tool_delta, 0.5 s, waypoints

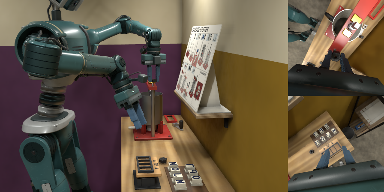R -16 300 1024, 40 91 -13, -32 0 -95, 40. L 44 227 1514, 0 100 0, 92 0 40, 27. Base. Camera 1326, 0 20 98, 100 1 0

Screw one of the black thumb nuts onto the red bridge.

R500500500 L497496503500500500474 B500500500
